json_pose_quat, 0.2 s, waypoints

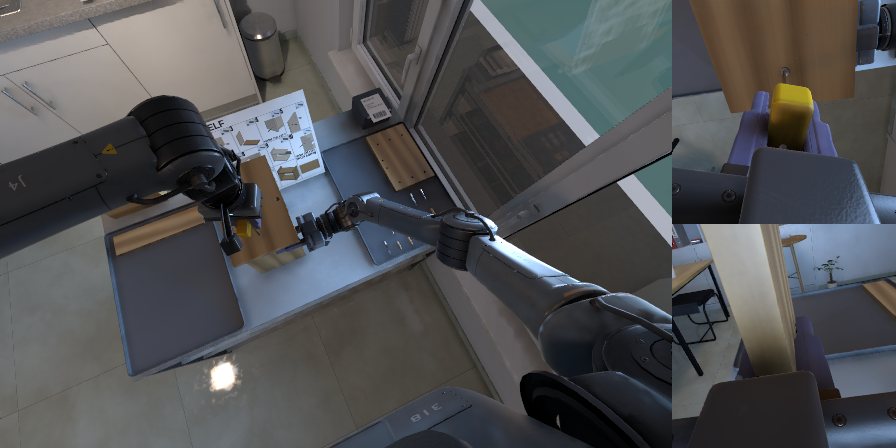R 460 43 196, 1 100 1, 100 -1 -1, 20. L 462 63 409, 0 0 -100, -34 -94 0, 26. Base. Camera 209 -21 963, 30 -13 -94, -40 -92 0
{"right": {"position": [0.460, 0.043, 0.196], "rotation": [0.502, -0.501, -0.494, -0.503], "gripper": 0.020}, "left": {"position": [0.462, 0.063, 0.409], "rotation": [0.001, 0.985, -0.175, 0.001], "gripper": 0.026}, "base": [0.000, 0.000, 0.000]}

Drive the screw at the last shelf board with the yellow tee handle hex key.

{"right": {"position": [0.461, 0.044, 0.196], "rotation": [0.502, -0.502, -0.497, -0.499], "gripper": 0.000}, "left": {"position": [0.462, 0.062, 0.406], "gripper": 0.000}}
